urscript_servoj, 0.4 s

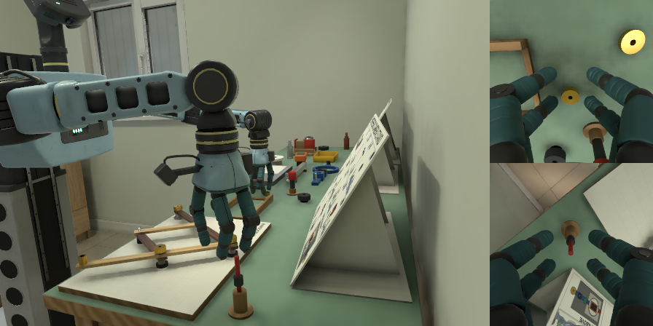R joints 87 42 -81 53 -97 94 56, 599 -373 114, 0 0 -100, -70 71 0, 35, tips 19 -26 131, 19 26 131, -19 26 131, -19 -27 131. L joints 71 45 -77 81 -103 86 112, 542 260 14, 0 0 -100, 21 98 0, 30, tips 19 23 131, 19 -23 131, -19 -23 131, -19 23 131. Torso joints 629. Base. Camera 743 -838 326, -22 96 -20, 98 21 -5
servoj([1.5134, 0.7305, -1.4057, 0.9173, -1.6865, 1.6436, 0.9701]) # right
rq_move(174) # right
set_thumb([0.019, -0.026, 0.131]) # right
set_index([0.019, 0.026, 0.131]) # right
set_middle([-0.019, 0.026, 0.131]) # right
set_ring([-0.019, -0.027, 0.131]) # right
servoj([1.2335, 0.7833, -1.3488, 1.4067, -1.8022, 1.5090, 1.9598]) # left
rq_move(187) # left
set_thumb([0.019, 0.023, 0.131]) # left
set_index([0.019, -0.023, 0.131]) # left
set_middle([-0.019, -0.023, 0.131]) # left
set_ring([-0.019, 0.023, 0.131]) # left
set_torso([0.629])
set_base([0.000, 0.000, 0.0000])

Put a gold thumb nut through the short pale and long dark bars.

rq_move(175) # right
servoj([1.2160, 0.7804, -1.3550, 1.4007, -1.8126, 1.4879, 1.9588]) # left
rq_move(183) # left
set_thumb([0.019, 0.024, 0.131]) # left
set_index([0.019, -0.024, 0.131]) # left
set_middle([-0.019, -0.024, 0.131]) # left
set_ring([-0.019, 0.024, 0.131]) # left
